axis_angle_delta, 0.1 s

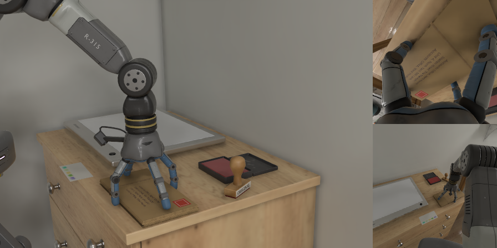R 462 86 12, 0 -1 -100, 71 70 0, 109, tips 0 -61 124, 94 0 110, 0 61 124, -93 0 111. Camera 765 -675 385, -26 92 -28, 96 26 -3

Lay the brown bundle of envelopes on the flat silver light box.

position: 0.0 0.0 -0.1; rotation: -0.74 0.67 -0.02 0.3; gripper: 9.4; thumb: 0.0 1.1 0.1; index: -0.5 0.0 0.4; middle: 0.0 -1.7 0.1; ring: 0.5 0.0 0.4
